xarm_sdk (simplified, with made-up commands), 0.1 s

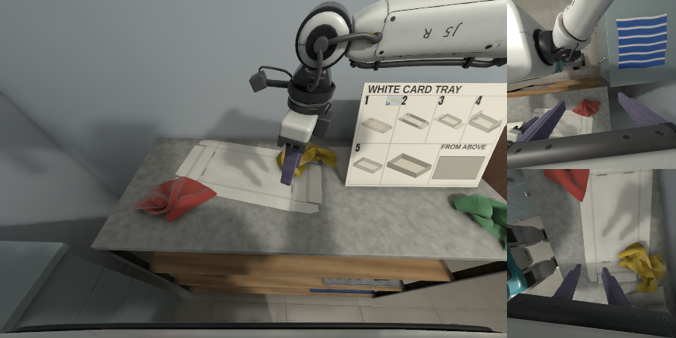R 419 -88 1043, 0 0 -100, 90 -44 0, 50. L 217 303 1342, 0 0 -100, 0 100 0, 128. Base. Head 0 49. Camera 148 0 1355, 66 0 -75, 0 -100 0
right.set_servo_cartesian([418.7, -88.5, 1042.5, 180.0, 0.1, 63.9])
right.set_gripper_position(332)
left.set_servo_cartesian([216.8, 302.7, 1341.6, 180.0, 0.0, -180.0])
left.set_gripper_position(850)
base.move(0.0, 0.0, 0.0)
head.move(0.0, 48.6)

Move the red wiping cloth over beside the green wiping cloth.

right.set_servo_cartesian([420.9, -77.3, 1041.2, 180.0, 0.2, 65.2])
base.move(-0.2, -0.1, 0.0)
head.move(0.2, 48.5)
